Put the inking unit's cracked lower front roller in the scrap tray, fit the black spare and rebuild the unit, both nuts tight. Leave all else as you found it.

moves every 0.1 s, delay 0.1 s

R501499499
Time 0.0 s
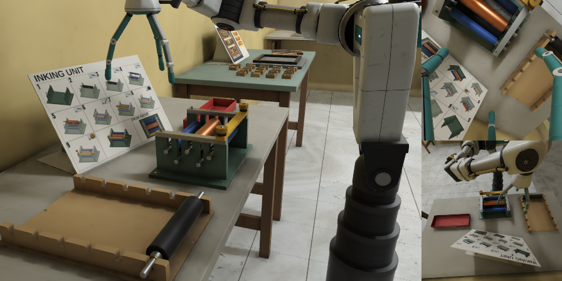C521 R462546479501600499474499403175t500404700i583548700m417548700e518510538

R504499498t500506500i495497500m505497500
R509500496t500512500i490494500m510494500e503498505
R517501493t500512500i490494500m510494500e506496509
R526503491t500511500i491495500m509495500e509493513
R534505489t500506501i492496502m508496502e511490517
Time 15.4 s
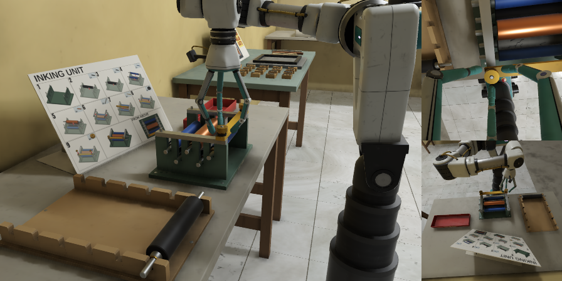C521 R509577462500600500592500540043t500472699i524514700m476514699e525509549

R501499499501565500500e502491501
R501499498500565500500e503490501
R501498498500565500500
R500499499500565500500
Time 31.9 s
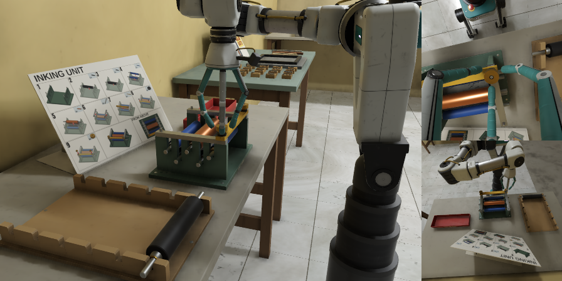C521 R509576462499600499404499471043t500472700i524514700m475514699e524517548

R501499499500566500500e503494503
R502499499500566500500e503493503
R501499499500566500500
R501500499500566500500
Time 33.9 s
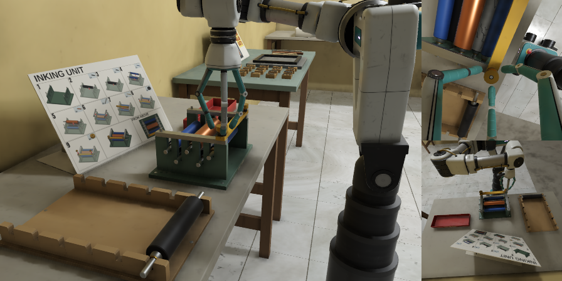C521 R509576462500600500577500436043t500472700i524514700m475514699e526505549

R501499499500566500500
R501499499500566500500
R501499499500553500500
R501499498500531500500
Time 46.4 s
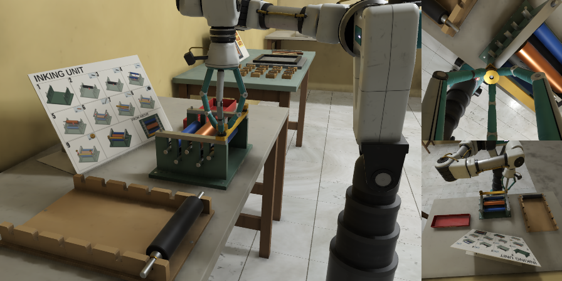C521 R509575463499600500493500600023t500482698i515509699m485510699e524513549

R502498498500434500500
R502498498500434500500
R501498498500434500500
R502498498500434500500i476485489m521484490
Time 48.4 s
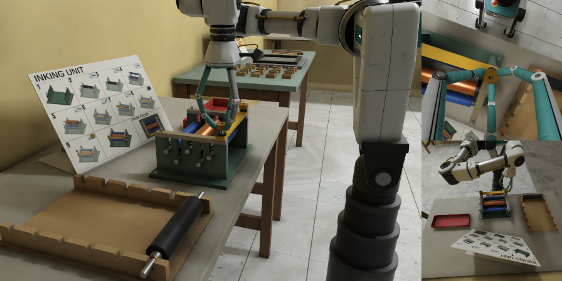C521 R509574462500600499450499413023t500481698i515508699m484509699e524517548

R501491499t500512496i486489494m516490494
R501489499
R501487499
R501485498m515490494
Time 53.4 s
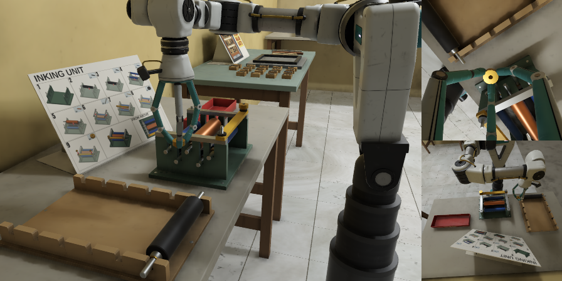C521 R482581448499600501490499600023t500481698i515507699m485508699e514514530

R499512499500522500500
R498512500500522500500
R499511499500522500500
R499512499500522500500
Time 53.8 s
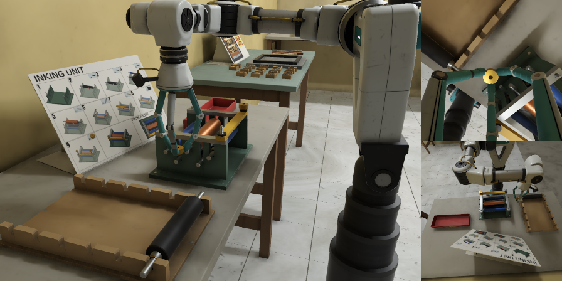C521 R482585448500600501518499598023t500481698i515507699m485508699e513516531

R499512500500522500500m520484490
R499512500500522501500
R499512500500522501500
R500512500500522500500
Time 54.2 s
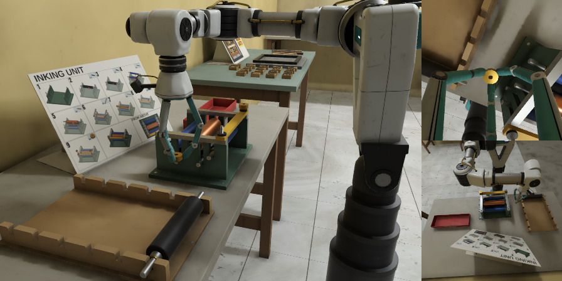C521 R481590448499600501545500590023t500481698i515507699m485508698e514519531

R500512499500522500500
R500513499500522500500
R500519498500521500500
R500528498500519500500
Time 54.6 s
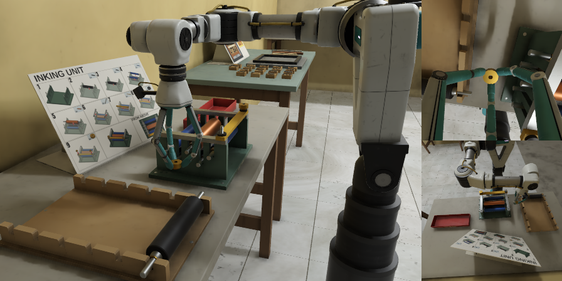C521 R481596448500600501567500574023t500481698i515507699m485508698e514522531

R500532498500516500500
R500530498500513501500
R500522498500509501500
R500514499500505501500
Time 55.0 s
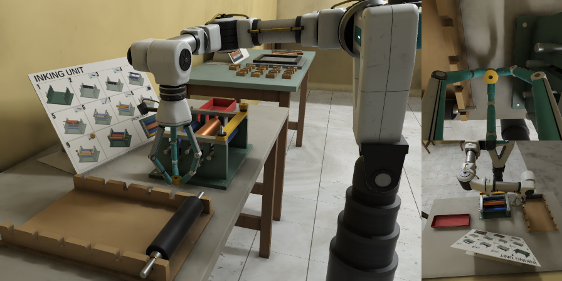C521 R481607448500600501579500561023t500481698i515507699m485508698e514528530

R500507500500503500500
R501503500
hold
hold
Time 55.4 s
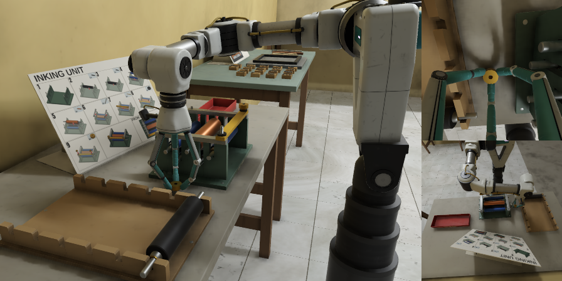C521 R481609448500600501581500559023t500481698i515507699m485508698e514529530

hold
R501500500
R501502500
R501503500
R501502499
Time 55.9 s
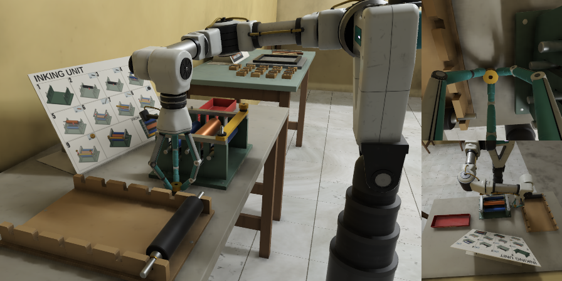C521 R481610449500600501581500559023t500481698i515507699m485508698e514529531

hold
Rt500519494i481485492m519484491
hold
hold
R500500498
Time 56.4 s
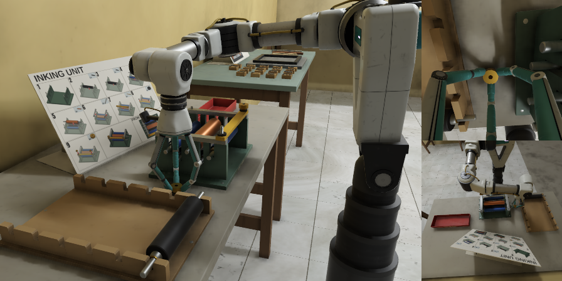C521 R481610449500600501581500559023t500481698i515507699m485507699e514530531

R500501499
R501502499
hold
hold
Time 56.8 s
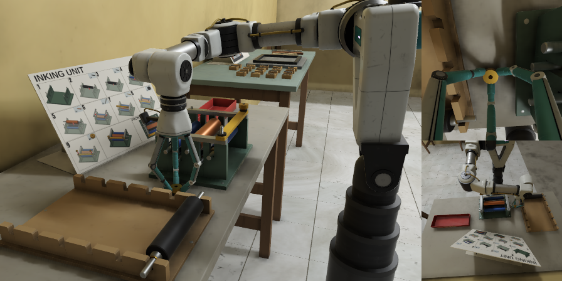C521 R481611449500600501581500559023t500481698i515507699m485507699e514530530

hold
R501500499
hold
R501501499
hold
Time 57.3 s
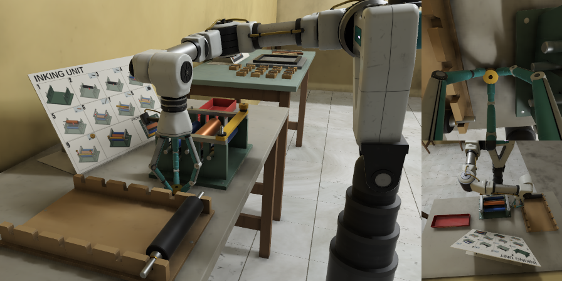C521 R481611449500600501581500559023t500481698i515507699m485507699e514530530

R501500498
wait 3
R501500499
R501501499
hold
hold
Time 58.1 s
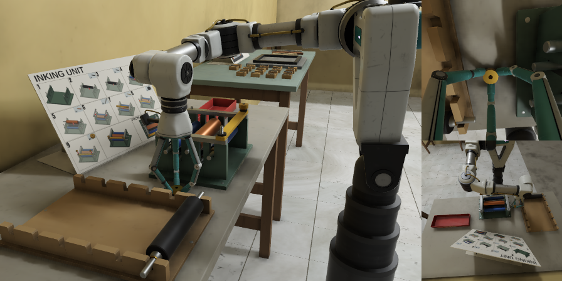C521 R481612448500600501581500559023t500480698i515507699m484508699e514531530

R500500499t500510497i490492496m510492496
R500499498t500500501i500500501m500500501
Rt500499500i501500500m499500500
Rt500498500i501501500m499500500
Rt500498499i501500499m498500499
Rt500498500i502501500m498501500
Rt500493500i508505500m492505500
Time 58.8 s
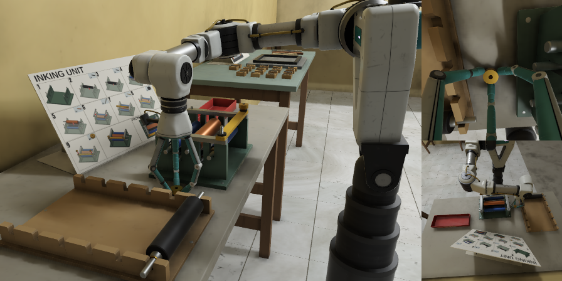C521 R481612448500600501581500559029t500477698i517509699m482509699e514531530

Rt500494501
hold
R501498499i502502500
R501493500
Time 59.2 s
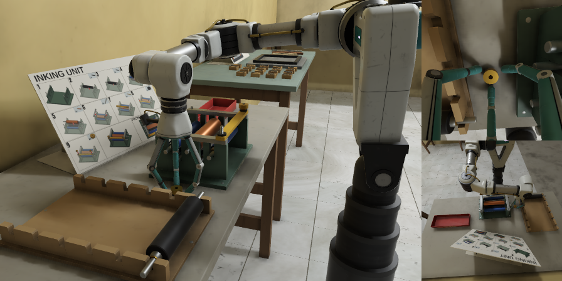C521 R481612448500600501581500559044t500471699i525514699m475514699e514531530

R501486500
R501477500
R501469499
R502460499501502500500
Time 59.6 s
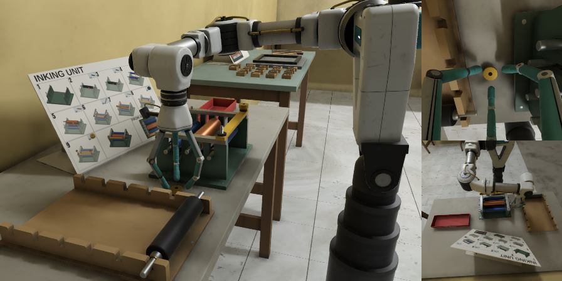C521 R481605448500600501581500559045t500471699i525514699m475514699e514527531

R503454500500506500500
R503452500500512500500
R503454500500517500500
R503455500500520499500
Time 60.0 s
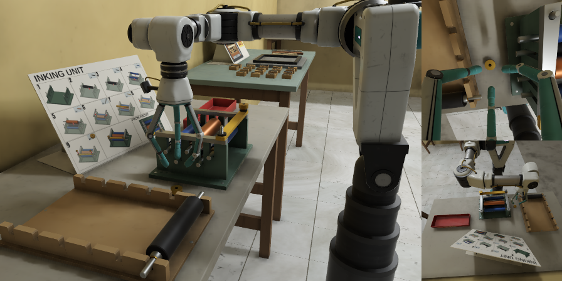C521 R482588449499600500588500548045t500471699i525514699m475514699e514519532

R502455500501521499500
R502455501501521500500
R503457502500521500500
R505461505500521500500
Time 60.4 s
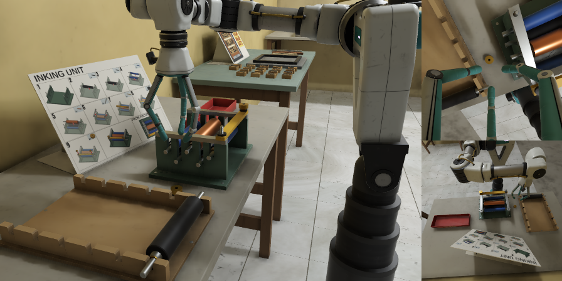C521 R482571450500600501598500520045t500471699i525514699m475514699e514510531

R507466509500521500500e507480508
R512476515500521500500e510485515
R517486520500521500500
R520494524500521499500
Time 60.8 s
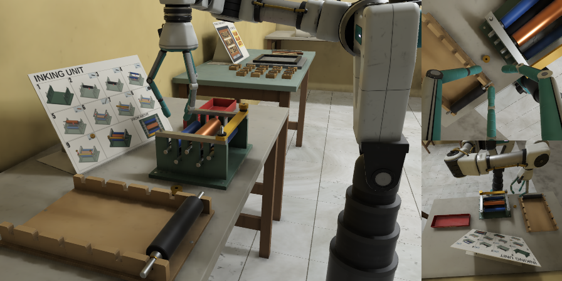C521 R486563454500600500600500497045t500471699i525514699m475514699e518504536

R519496526500521499500
R520495526501522499500
R521495526501522500500
R521494526501521500500
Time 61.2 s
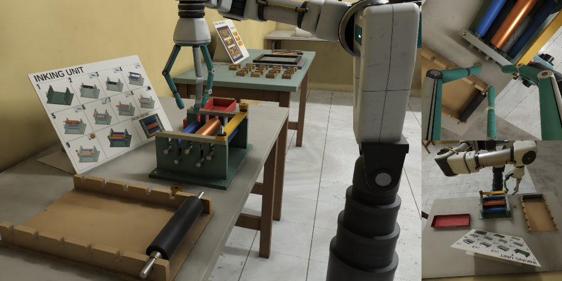C521 R494562465500600501594500467045t500471699i525514699m475514699e524504546

R521494526500521500500
R520495526500521499500
R519496525500521499500
R517497524500519499500
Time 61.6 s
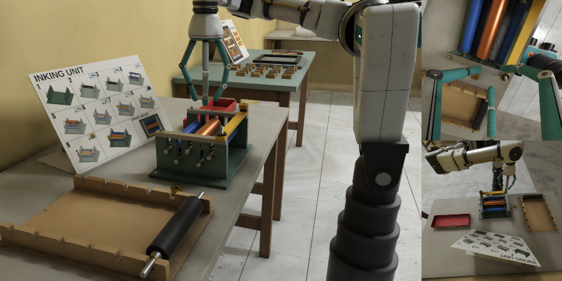C521 R500560474500600500584500446045t500471699i525514699m475514699e532503555

R515497522500517500500
R513497518501514500500
R512497514501511500500
hold
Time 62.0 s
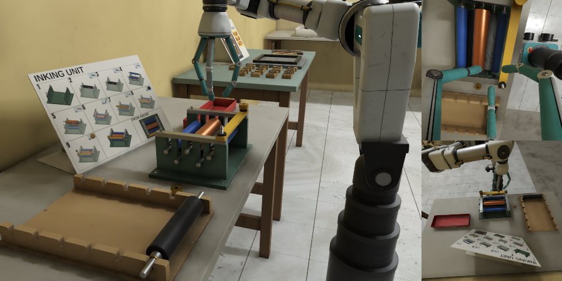C521 R505560482500600500573500431045t500471699i525514699m475514699e538503562

R504498502500503499500
R501499499
hold
hold
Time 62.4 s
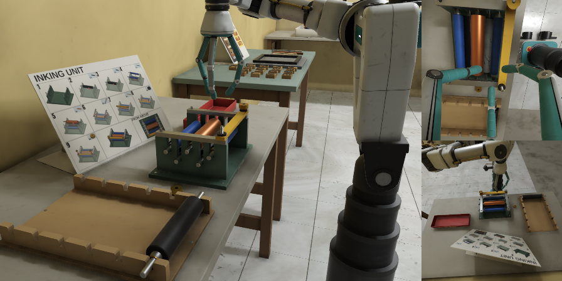C521 R506560482501600500571499429045t500471699i525514699m475514699e539503563

R502499501500502500500
R504498504500505501500
R507499508500508501500
R509500511500511500500
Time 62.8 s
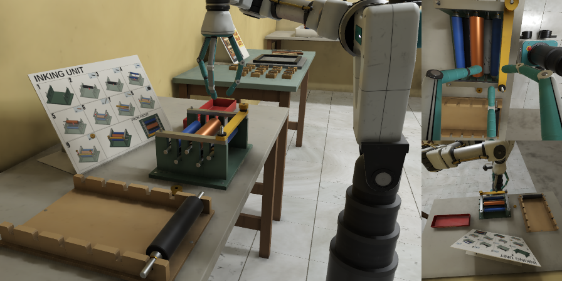C521 R507559484500600500567500426045t500471699i525514699m475514699e541503564

R512501515500514500500
R514502519500517500500
R517502521501519500500e527500519
R518502521501520500500
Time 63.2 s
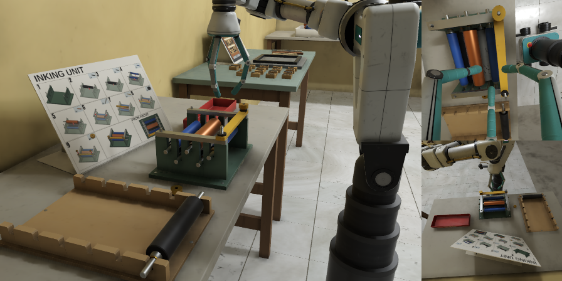C521 R512560491500600500551500414045t500471699i525514699m475514699e548504570

R517502520500520500500
R516503520500520499500
R515503521500520499500
R515502521500520499500
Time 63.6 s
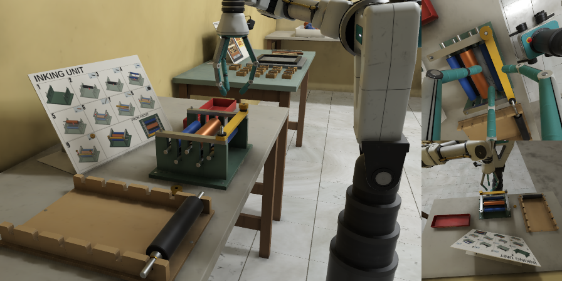C521 R517562499501600500528500404045t500471699i525514699m475514699e558505575

R515502522500521500500
R515503523500520500500
R515503523501519500500
R514503521501518500500
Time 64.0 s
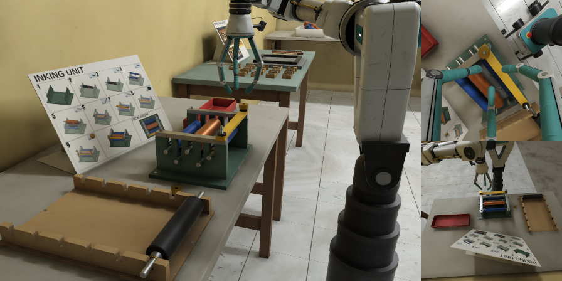C521 R523563507500600499503499400045t500471699i525514699m475514699e570507581

R511501517501515500500
R509500513500512500500
R506500508500509500500
R504500505500506500500
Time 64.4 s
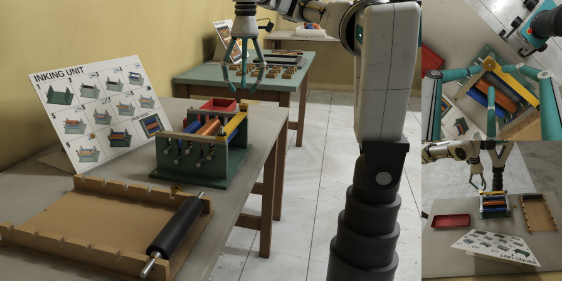C521 R526564513500600499486499401045t500471699i525514699m475514699e577508583

hold
hold
R501499499500501500500
hold
